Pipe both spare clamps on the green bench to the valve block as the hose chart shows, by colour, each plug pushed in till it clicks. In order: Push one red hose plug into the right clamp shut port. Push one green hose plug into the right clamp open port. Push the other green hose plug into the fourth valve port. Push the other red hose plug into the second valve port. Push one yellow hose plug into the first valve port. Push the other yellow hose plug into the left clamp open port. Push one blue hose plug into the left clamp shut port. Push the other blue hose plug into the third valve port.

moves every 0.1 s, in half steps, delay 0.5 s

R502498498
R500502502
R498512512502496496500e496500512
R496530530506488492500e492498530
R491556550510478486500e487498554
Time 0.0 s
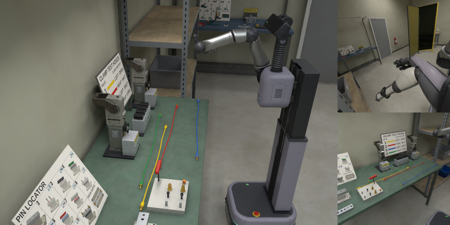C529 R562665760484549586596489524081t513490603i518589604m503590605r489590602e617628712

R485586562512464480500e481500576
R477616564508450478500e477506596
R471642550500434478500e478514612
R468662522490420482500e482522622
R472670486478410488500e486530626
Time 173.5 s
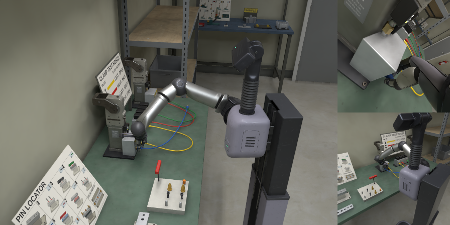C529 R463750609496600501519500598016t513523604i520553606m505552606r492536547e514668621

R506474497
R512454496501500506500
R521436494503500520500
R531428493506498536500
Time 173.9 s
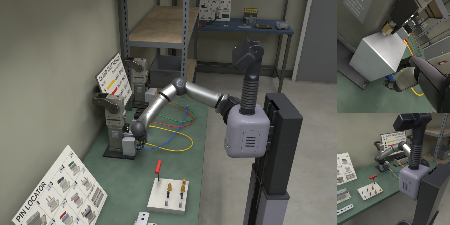C529 R463750609496600501520500598025t512520604i520558605m505557605r492534552e514668621

R539432491509498553500e544434533
R541442491513496563500
R539450491514496571500
R535454492512496573500
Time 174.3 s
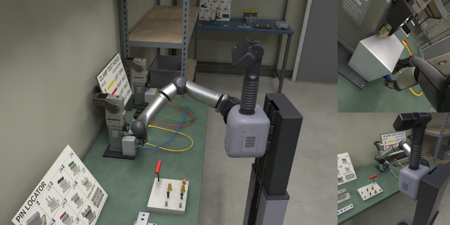C529 R464746608495600501519500598023t512522604i520557605m505557605r492534555e516664623

R533456492512498571500
R527456493511498565500
R521458494509498555500
R513466496507498541500
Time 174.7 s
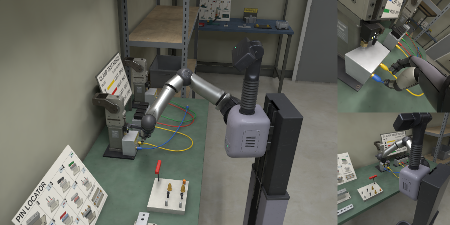C529 R469735608463593507518500598023t512522604i520557605m505557605r492534555e522654627

R508478497
R504488497502500512500
hold
R502498498
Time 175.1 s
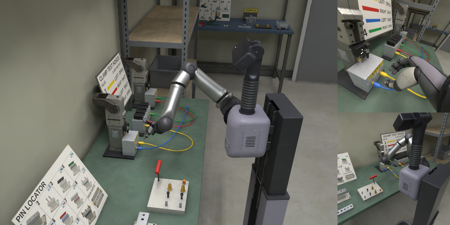C529 R472728607435575511516500599023t512522604i520557605m505557605r492534555e526648626

hold
hold
B498496500
B493486500
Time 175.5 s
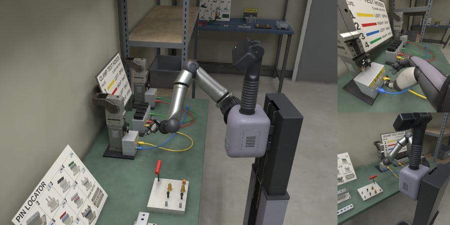C529 R473724607425565512516500599023t512522604i520557605m505557605r492534555e527647625

B486472500
B479460501
B475453501
B475452501
B478456500
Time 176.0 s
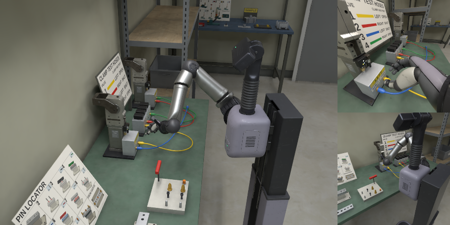C529 R473724608425565512516500599023t512522604i520557605m505557605r492534555e528647627

B482466500
B489479500
hold
hold
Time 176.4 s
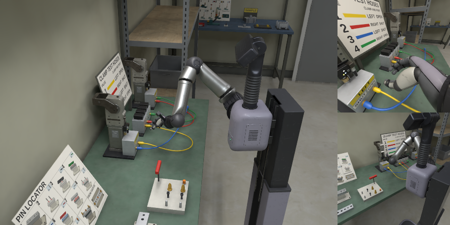C529 R482724626424564512516500599023t512522604i520557605m505557605r492534555e536647646

hold
hold
hold
hold
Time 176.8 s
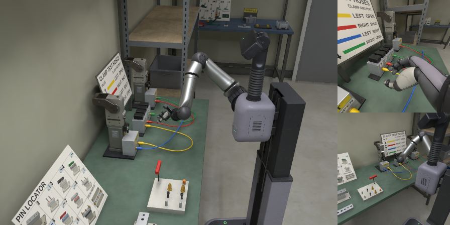C529 R488724639424564512515500599023t512522604i520557605m505557605r492534555e541647656

hold
hold
R514502524500504498500
R527506554499510496500
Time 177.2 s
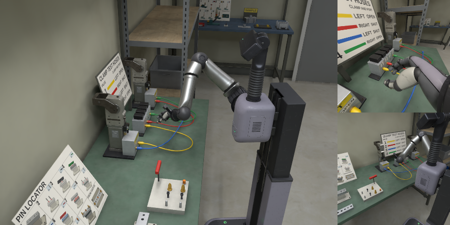C529 R487724638425565512516500599023t512522604i520557605m505557605r492534555e541647656

R545510590498518490500
R558514616498524486500
R564518631495532483500
R568520639493538481500
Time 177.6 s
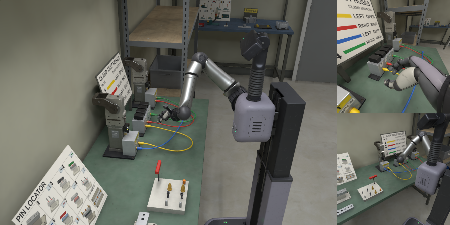C529 R487724638425565512516500599023t512522604i520557605m505557605r492534555e541647656

R568522641490546477500
R568522641488552476500
R568522641485558472500
R566522639481564471500e564534570
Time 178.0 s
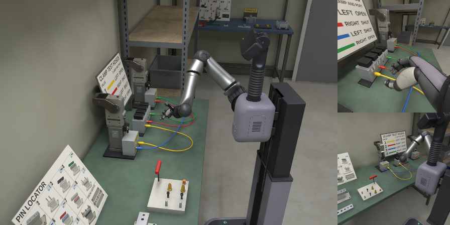C529 R494726653429568518525500597023t512522604i520557605m505557605r492534555e548646668

R563522636477568471500e559540563
R560524630473570472500
R557524622471570474500
R551522615470572477500
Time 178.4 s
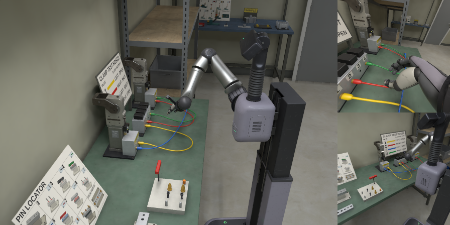C529 R506730679447579531551501586023t512522604i520557605m505557605r492534555e559649681

R548522608466572481500
R545522602465572484500
R544524596464570488500
R542524592464570492500
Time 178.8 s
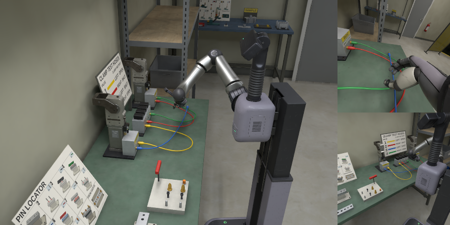C529 R515734698469589535576501565023t512522604i520557605m505557605r492534555e568655691

R541526587463570496500
R538528581465566500500
R534534569474552502500
R528538556482536503500
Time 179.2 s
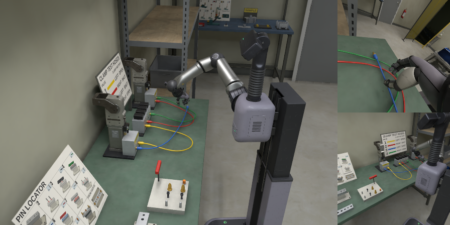C529 R523738715492596525595500530023t512522604i520557605m506557605r492534555e570663695

R518528536
R511516518
hold
R502500500
